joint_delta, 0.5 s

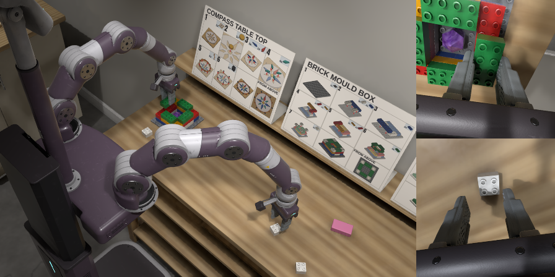R joints 43 46 27 72 0 35 -26, 400 -507 72, 0 -1 -100, 29 96 0, 44. L joints -1 44 27 69 0 40 3, 533 177 93, 0 0 -100, -3 100 0, 30. Torso joints 808. Base. Camera -408 -893 1448, 49 44 -75, 68 -73 2

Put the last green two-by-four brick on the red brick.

L502516503492507490493470 B500500500
